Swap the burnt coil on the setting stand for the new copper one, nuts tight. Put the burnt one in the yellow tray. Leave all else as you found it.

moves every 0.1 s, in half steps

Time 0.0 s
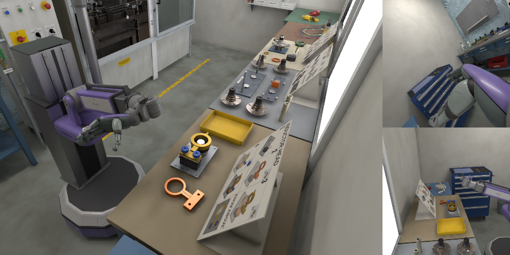C539 R433625381481524405402487516093t515490622i521603619m504605623r487605619l472601598e450628440

R498500500
R498496500
R498490500e502492500
R498480500
R498470500e500472500
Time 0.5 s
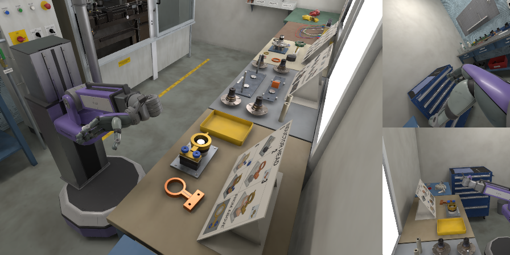C539 R432623381481524405402487516093t515490622i521603619m504605623r487605619l472601598e450626440

R500460500e502462500
R500450500e502452500
R498452500e500454500
R498456500e500458500
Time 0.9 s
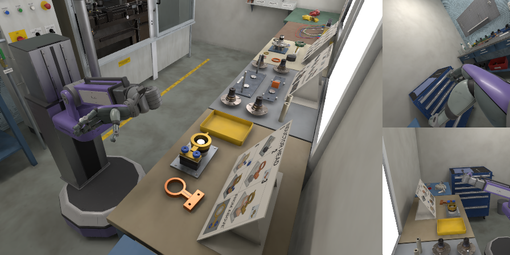C539 R433615381481524405402487516093t515490622i521603619m504605623r487605619l472601598e450618440

R498460500e500460500
R498458500e500458500
R498452500e500454500
R498458500e500458500
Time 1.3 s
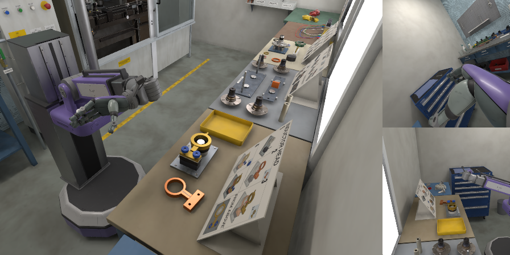C539 R433606381481524405402487516093t515490622i521603619m504605623r487605619l472601598e450609440

R498454500e500454500
R498450500e500452500
R498454500e502454502
R498456500e500456500
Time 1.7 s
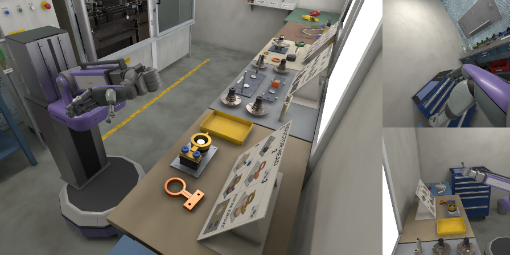C539 R432597381481524405402487516093t515490622i521603619m504605623r487605619l472601598e450600440

R500454500e500454500
R498454500e500454500
R498454500e500454500
R498452500e500452500
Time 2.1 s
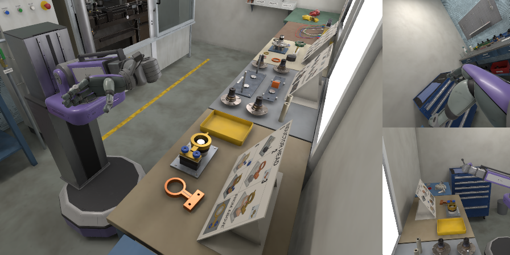C539 R432588381481524405402487516093t515490622i521603619m504605623r487605619l472601598e450591440

R498448500e500448500
R498448500e500450500
R498454500e500456500
R500464500e500464500
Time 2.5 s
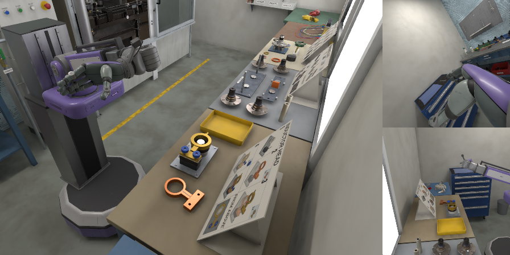C539 R432579381481524405402487516093t515490622i521603619m504605623r487605619l472601598e450582440

R500466500e500466500
R498464500e500464500
R498456502e500456502
R498452502e500452500
